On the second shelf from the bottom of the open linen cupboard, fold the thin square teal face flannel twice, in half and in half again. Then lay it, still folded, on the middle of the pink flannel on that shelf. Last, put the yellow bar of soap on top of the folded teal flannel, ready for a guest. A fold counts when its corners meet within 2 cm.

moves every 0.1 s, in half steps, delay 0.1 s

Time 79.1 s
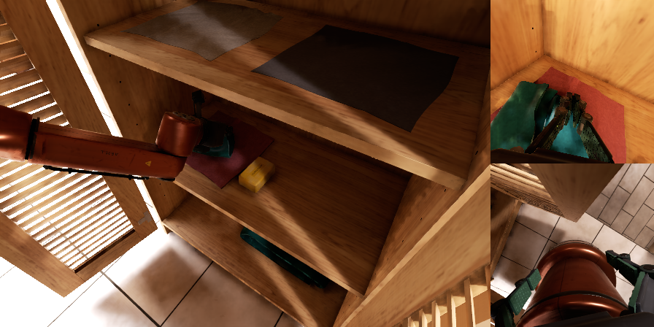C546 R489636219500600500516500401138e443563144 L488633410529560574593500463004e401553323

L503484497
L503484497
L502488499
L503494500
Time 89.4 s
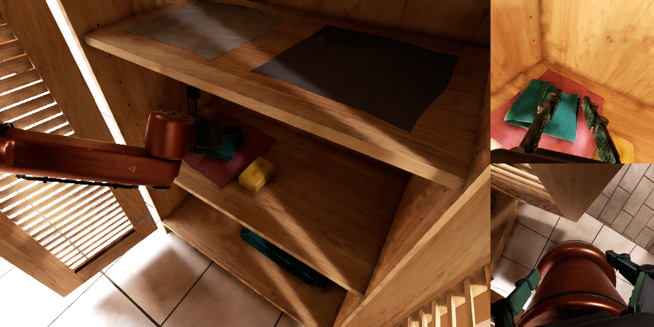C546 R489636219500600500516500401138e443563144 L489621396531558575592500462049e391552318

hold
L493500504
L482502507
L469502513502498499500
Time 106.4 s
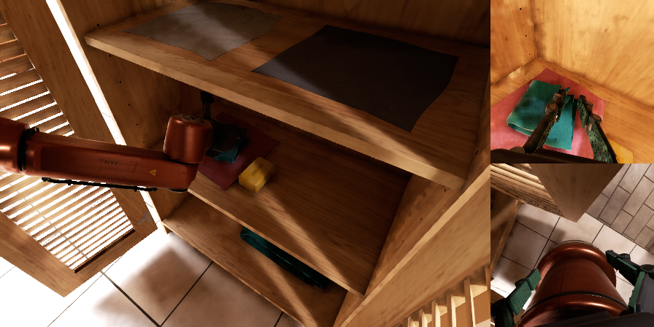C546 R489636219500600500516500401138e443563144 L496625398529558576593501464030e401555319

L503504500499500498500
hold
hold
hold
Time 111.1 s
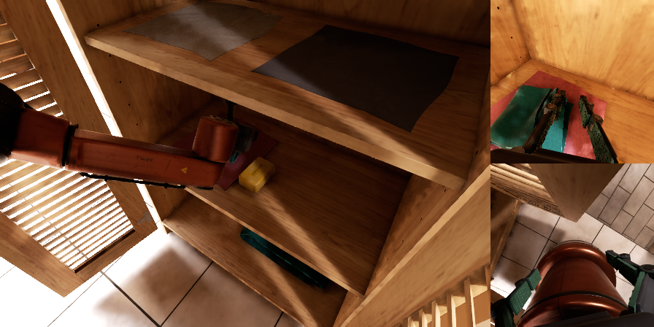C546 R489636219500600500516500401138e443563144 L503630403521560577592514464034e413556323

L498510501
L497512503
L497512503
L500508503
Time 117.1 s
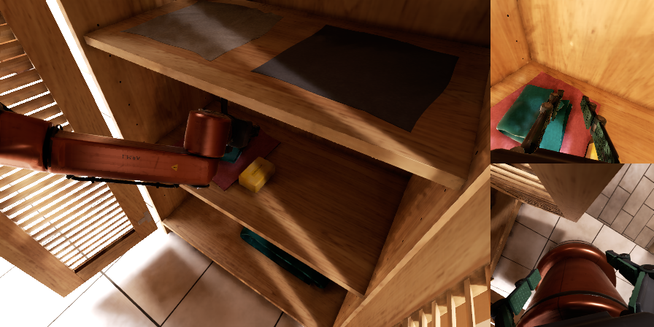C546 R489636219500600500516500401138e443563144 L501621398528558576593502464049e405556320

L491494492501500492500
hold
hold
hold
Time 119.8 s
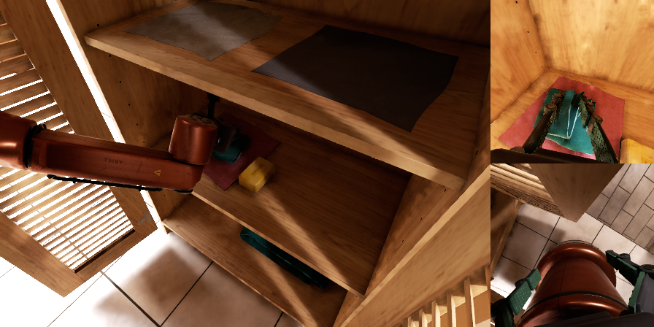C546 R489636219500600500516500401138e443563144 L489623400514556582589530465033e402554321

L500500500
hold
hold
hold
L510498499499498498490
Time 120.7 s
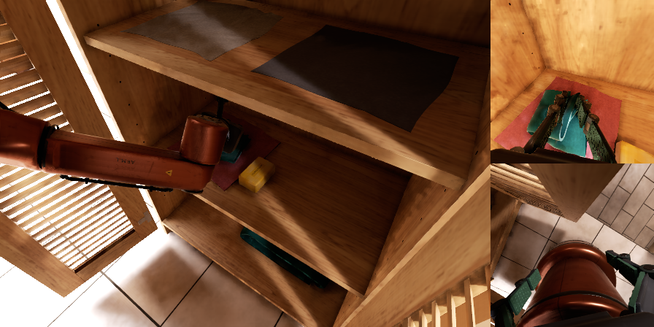C546 R489636219500600500516500401138e443563144 L496623400515557581590527465023e408556322

L551518501495498491500
L540526503495500494500
L531528502495500494500
L517532504
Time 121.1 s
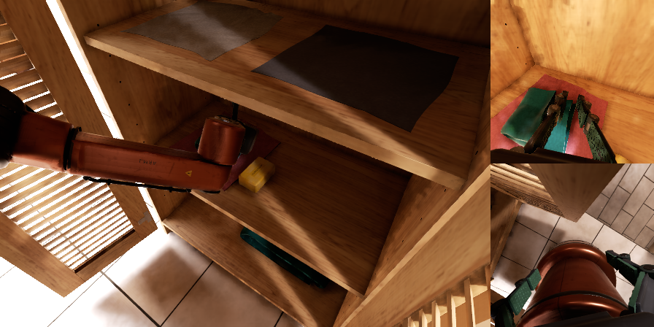C546 R489636219500600500516500401138e443563144 L504628400517559579591521465023e415557322

L508530503
L501524504
L500516503
L498508501499500498500
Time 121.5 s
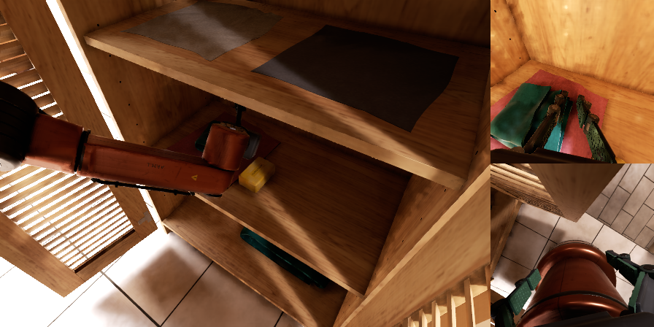C546 R489636219500600500516500401138e443563144 L505632401517559579591521465023e418557322

hold
hold
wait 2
L497502500
L496504501500502500500
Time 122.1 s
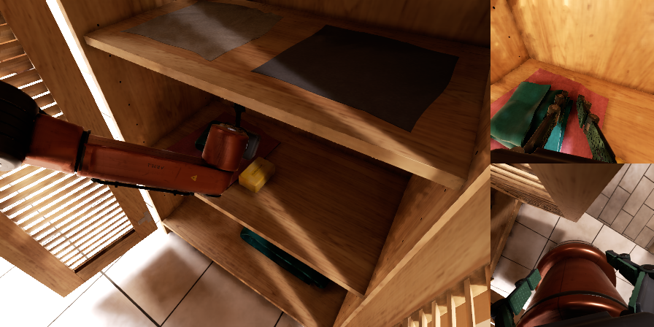C546 R489636219500600500516500401138e443563144 L505633401517559579591520465023e418557322

L494506502
L496506501
L498508501
hold
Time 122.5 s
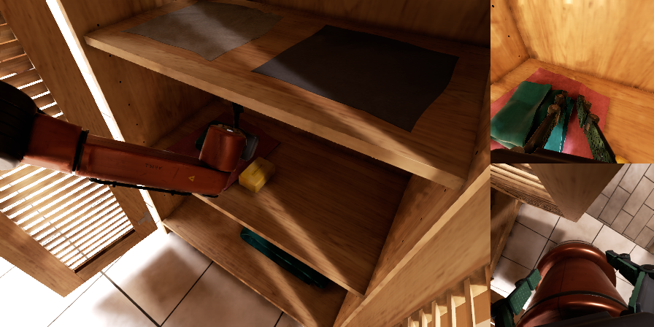C546 R489636219500600500516500401138e443563144 L504634401518559578591520464023e418557322

L500506500
hold
hold
L500502500500500500500
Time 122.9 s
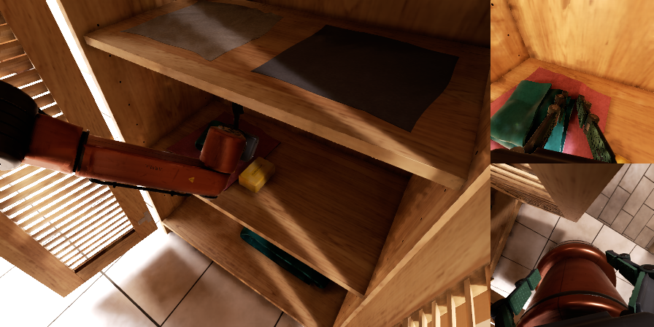C546 R489636219500600500516500401138e443563144 L504634401518559579591520464023e418557322

hold
hold
L502502499501500502497
L503502497501500504493
L506504498502500506500
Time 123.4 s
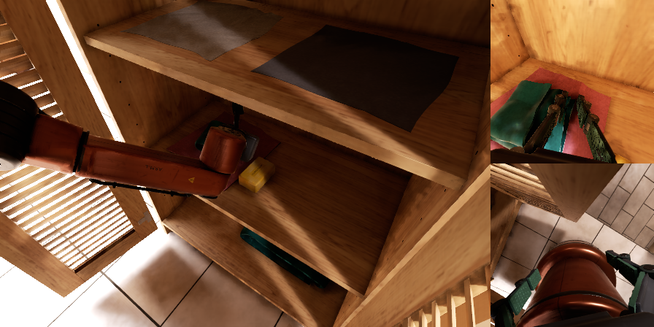C546 R489636219500600500516500401138e443563144 L504634401518558579591521464021e419557322

L506502498501500507493
L506502498501500507500
L506502498502500506500
hold
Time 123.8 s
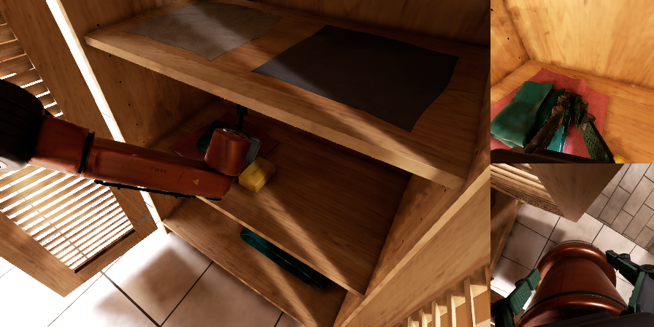C546 R489636219500600500516500401138e443563144 L505634401515558580590526464012e421558322

L503502497
hold
hold
hold
L502496499497500500500
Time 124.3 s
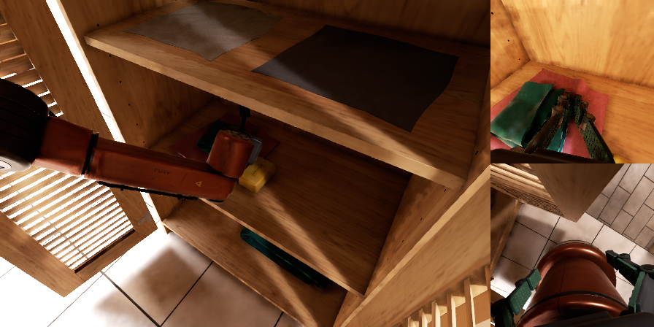C546 R489636219500600500516500401138e443563144 L505634401515557581590527465012e422558322

L502490499497500497500
L502480499496500495500e485500495
L499470498496500493538
L497462497495500488500
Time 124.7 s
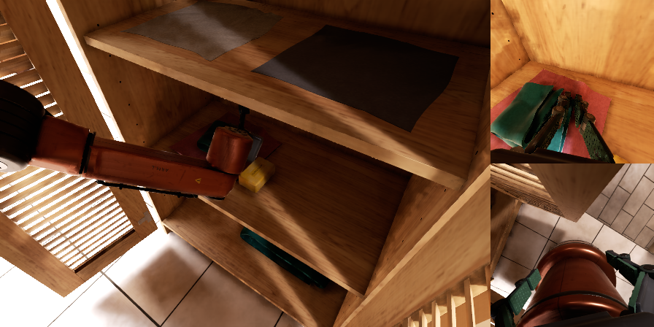C546 R489636219500600500516500401138e443563144 L506631401516559579590524464012e419558321

L492458494496500483500
L486460491494500478500
L478462487495500476500
L470470489495500476500
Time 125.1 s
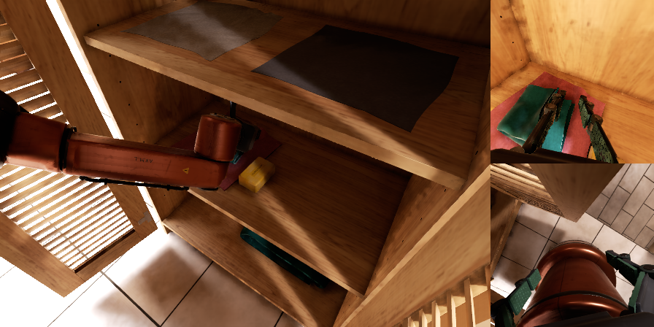C546 R489636219500600500516500401138e443563144 L502623399525559577593509463047e409556321

L467480492496500480500
L469490495498500486500
L478494496
L487498498
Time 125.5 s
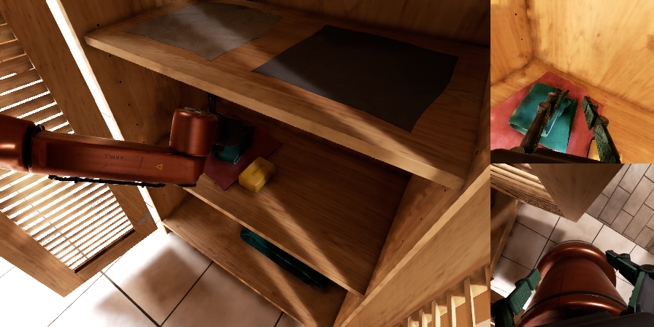C546 R489636219500600500516500401138e443563144 L498621398530558576593500463050e400555319

hold
hold
hold
hold
L504500499501498504535
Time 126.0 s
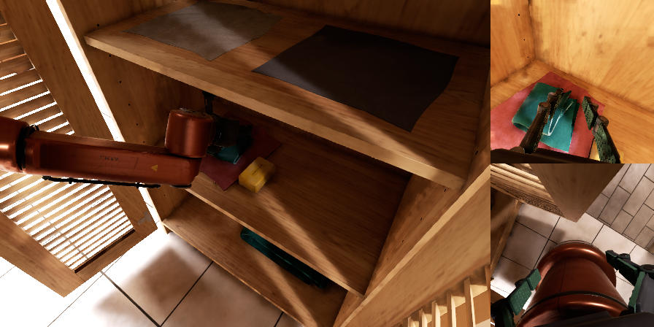C546 R489636219500600500516500401138e443563144 L497621398530558576593500463050e400555319

L506500498504496510500
L512498495506490519500
L515500493508488527500
L520498493509486532500
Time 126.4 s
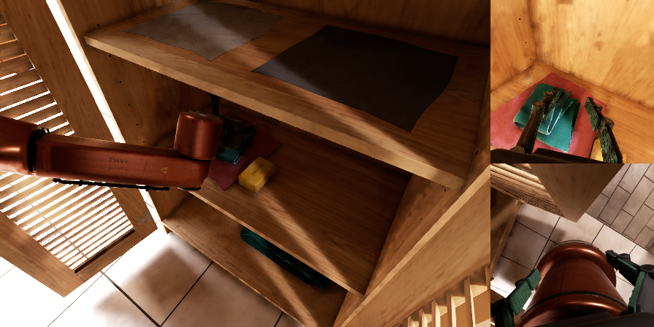C546 R489636219500600500516500401138e443563144 L499621397520558579594511468073e406557318

L519498491509484535500
L519496491509482535500
L521498490509484535500
L519498491509484535500
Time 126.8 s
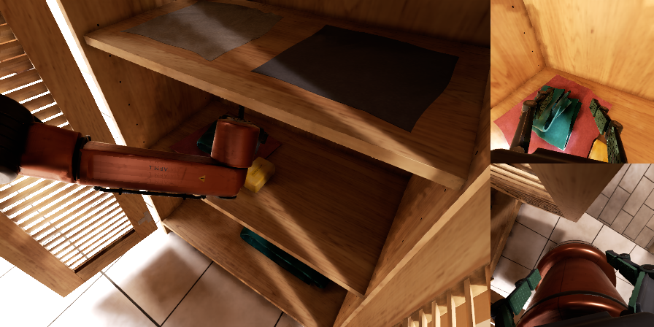C546 R489636219500600500516500401138e443563144 L503621395497555584591536480085e422559317

L518498493509486535500
L515496493508488527500
L510498494506490519500
L506498498502494509500
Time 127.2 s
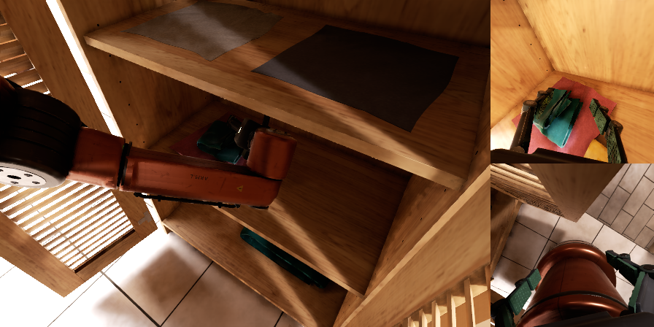C546 R489636219500600500516500401138e443563144 L505621394483549585585551488085e437560316

hold
hold
L500498500500500500500
hold
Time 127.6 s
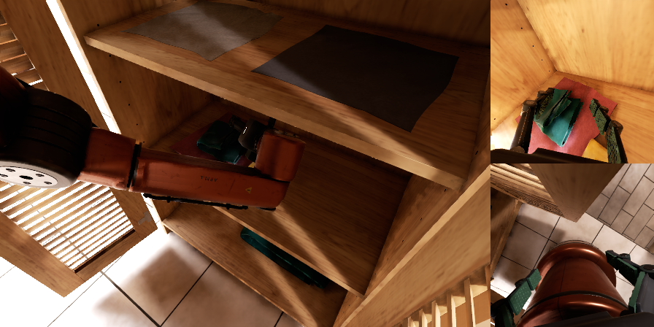C546 R489636219500600500516500401138e443563144 L505621394481549585585552489085e439559316

hold
L493500501499504496460
L484500503498506489460
L468500506494510478460
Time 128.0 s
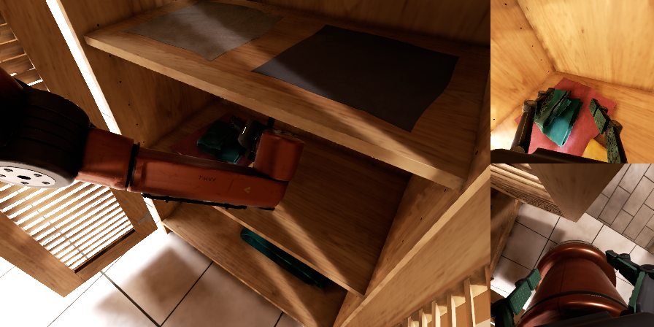C546 R489636219500600500516500401138e443563144 L504621394484550585586550487077e435560316

L461498510492516470460
L454498511492518467460
L452496512493520464465
L455498515491518465500
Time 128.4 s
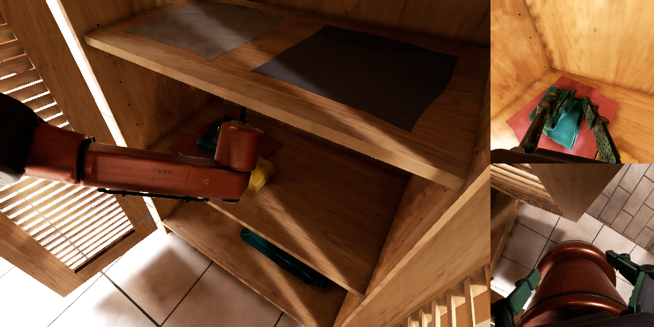C546 R489636219500600500516500401138e443563144 L495620397506556583593528474038e414558318

L455502515491516468500
L459506517491514471500
L461512516489512475500
L469516513490508482500
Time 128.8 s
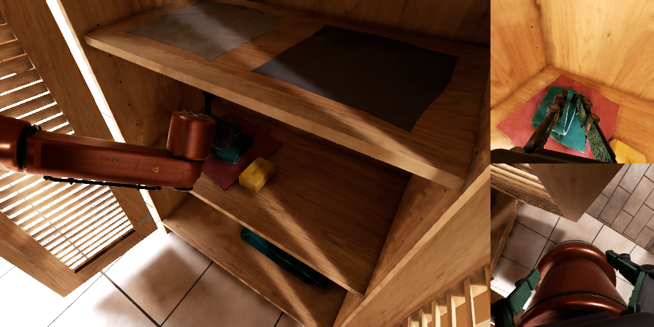C546 R489636219500600500516500401138e443563144 L489622399522558578593511466025e397553320

L481520509492506488500
L491518505
L495514504497502497500
L500508503
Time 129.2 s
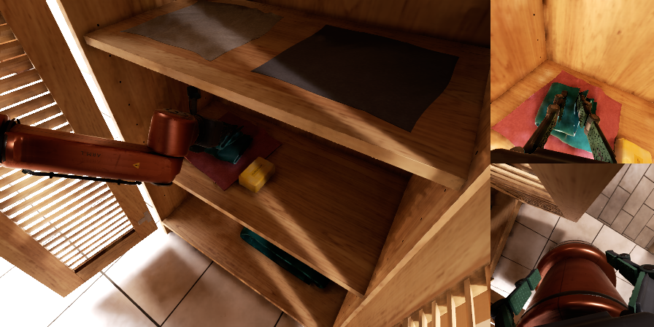C546 R489636219500600500516500401138e443563144 L486625401527560575593504463025e393552320

L500504500
L502500499
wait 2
L502502499
L504504499500498500500
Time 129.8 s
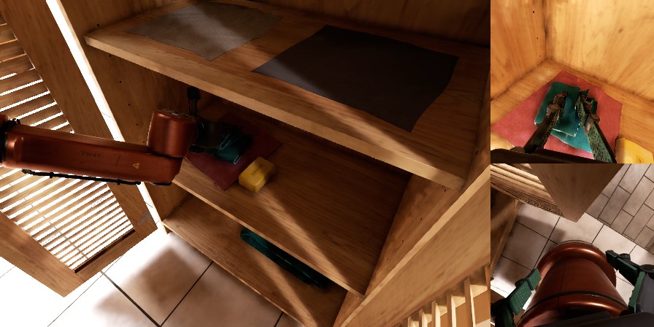C546 R489636219500600500516500401138e443563144 L486625401527560575593504463025e394552320

L506508498500498503500
L509512498501498504500
L504516499502500506500
L503516500
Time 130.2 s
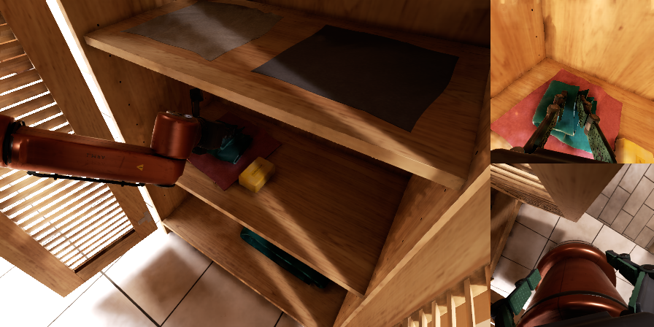C546 R489636219500600500516500401138e443563144 L487627400526560576593506464025e396553320

L500514500501500504500
L500510500
L500506500
hold
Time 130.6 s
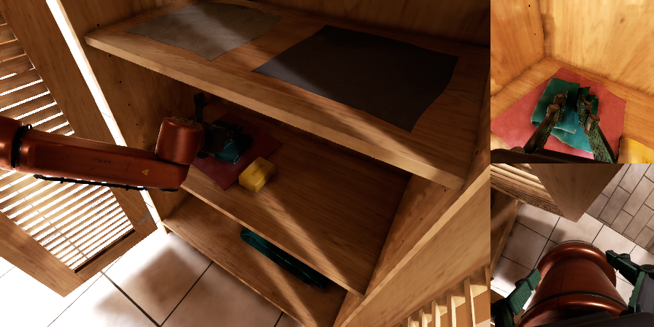C546 R489636219500600500516500401138e443563144 L488630401524560576593508464025e398553320

hold
hold
L500500500500500500490
L500500500500500500490
L500500500500500500490
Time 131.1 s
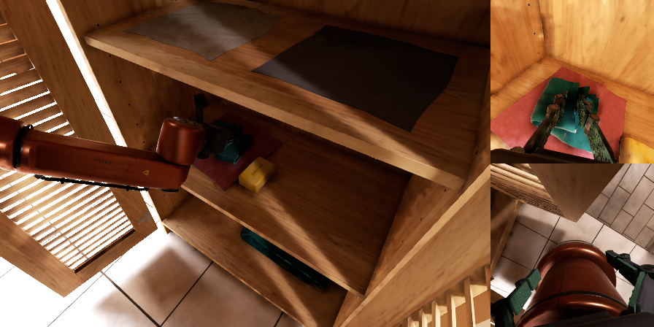C546 R489636219500600500516500401138e443563144 L488630401524560576593508464018e398553320

L500500500500500500490
L500500500500500500492
L500500500500500500494
hold
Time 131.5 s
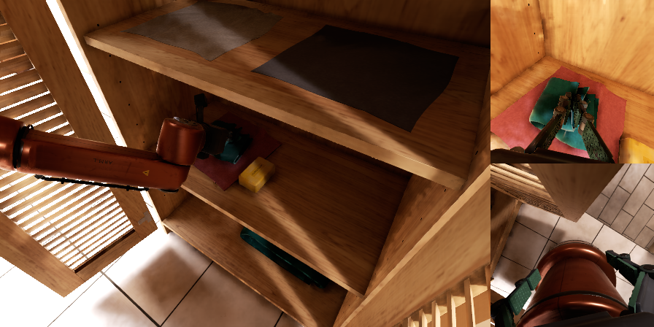C546 R489636219500600500516500401138e443563144 L488630401524560576593508464003e398553320

hold
hold
hold
hold
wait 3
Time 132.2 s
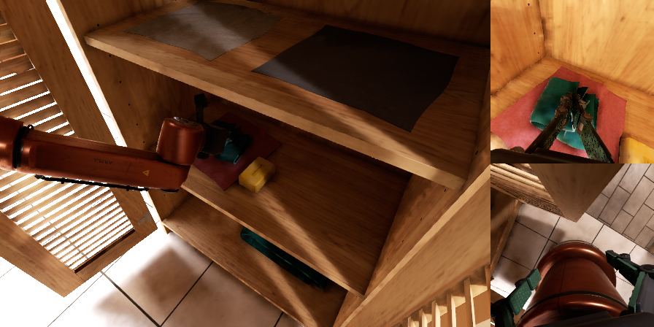C546 R489636219500600500516500401138e443563144 L488630401524560576593508464003e398553320

hold
hold
hold
hold
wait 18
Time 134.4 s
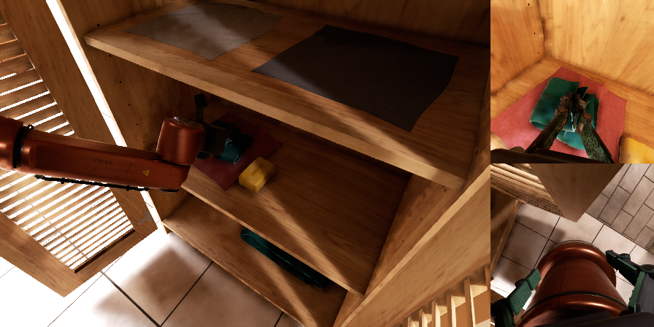C546 R489636219500600500516500401138e443563144 L488630401524560576593508464003e398553320

hold
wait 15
L499494498e499504493
L500488497502500499500
L502482496503500497500
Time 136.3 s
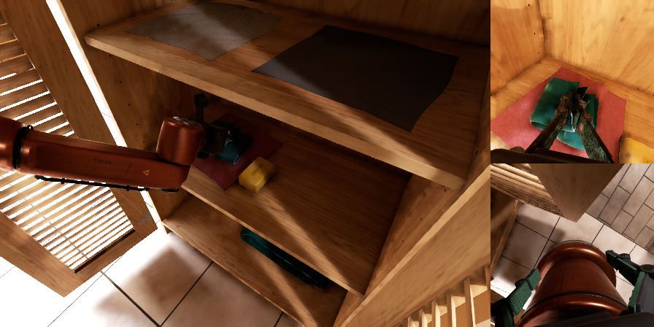C546 R489636219500600500516500401138e443563144 L488629400524560576593508464003e398554319

L505476496505500496500
L508476493503500495500
L511478491502500493500
L512482489500500494500
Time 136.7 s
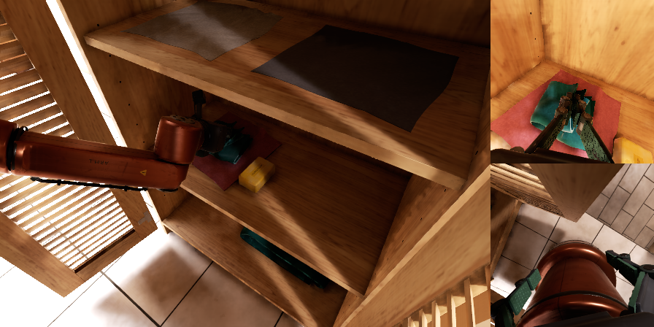C546 R489636219500600500516500401138e443563144 L489625399527558577593505464003e396554318

L509488492500500494500
L507494496
L503498497
hold
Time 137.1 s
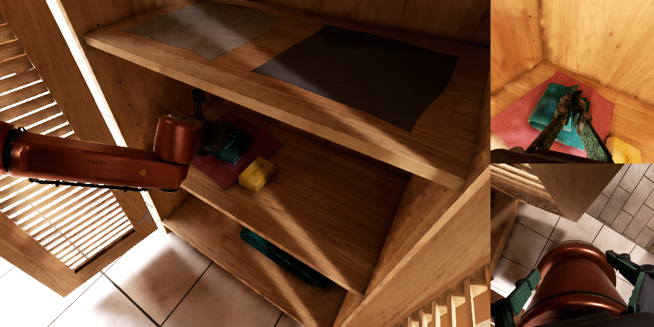C546 R489636219500600500516500401138e443563144 L490623398528557577593504464003e396554318

hold
hold
L503498497500502503500
L508498493
L516498488501504504500
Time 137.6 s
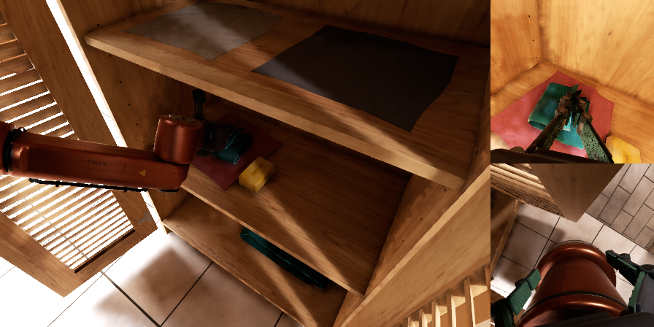C546 R489636219500600500516500401138e443563144 L491623397528557577593505463003e396554318

L521500484502504506500
L524502482504504507500
L521506482504504510500
L518506484
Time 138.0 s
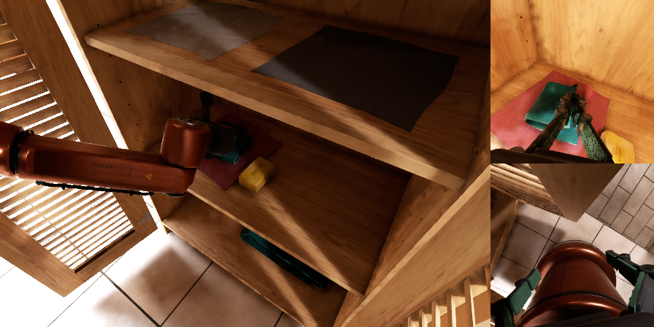C546 R489636219500600500516500401138e443563144 L495624394527557577591510461003e399555318

L514504488502502506500
hold
hold
hold
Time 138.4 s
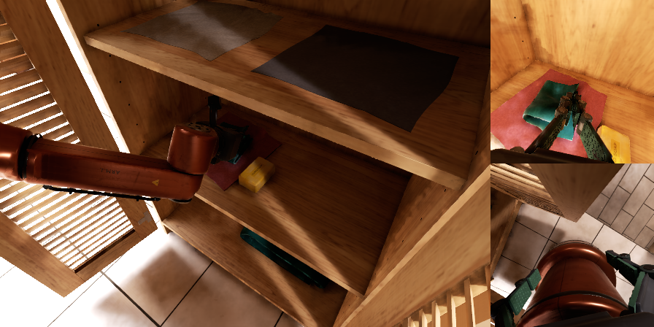C546 R489636219500600500516500401138e443563144 L497624393526557578591512460003e401556317

L502502499500500503500
L505506496
L508510493500500506500
L506514492498498507500
L506516492498498507500
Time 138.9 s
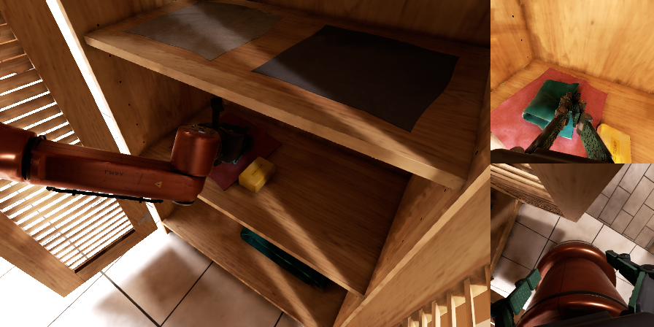C546 R489636219500600500516500401138e443563144 L498627392524559578591515461003e403556317

L506518495500498506500
L503514497
L502510499500500503500
hold
